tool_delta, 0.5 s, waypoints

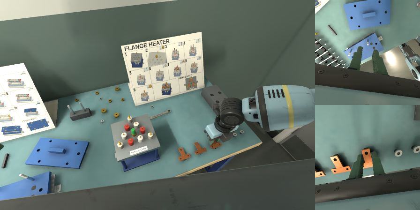R 244 592 291, 1 100 0, 94 -1 34, 21. L -431 361 167, 0 100 0, 91 0 -42, 25. Base. Head -7 50. Camera 613, 0 77 64, 100 0 0

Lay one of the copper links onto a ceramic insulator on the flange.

R500500482500500499479 L500500500500500500500 B500500500
